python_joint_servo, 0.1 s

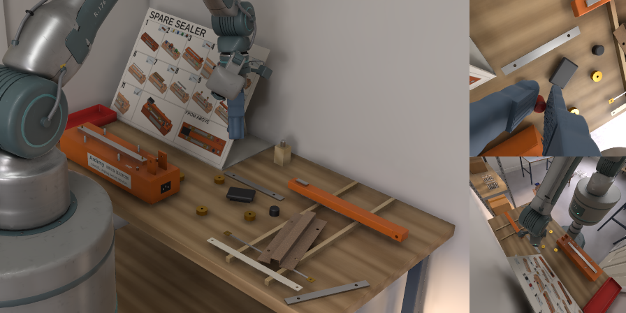R joints -17 49 88 -13 54 -119, 595 125 131, -11 -23 -97, -56 -79 25, 12. Torso joints 255. Base. Camera -418 -1043 895, 58 67 -47, 77 -64 4
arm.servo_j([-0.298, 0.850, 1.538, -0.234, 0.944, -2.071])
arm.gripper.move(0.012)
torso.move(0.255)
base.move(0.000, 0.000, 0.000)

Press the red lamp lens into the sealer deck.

arm.servo_j([-0.329, 0.818, 1.597, -0.279, 0.908, -2.173])
arm.gripper.move(0.003)
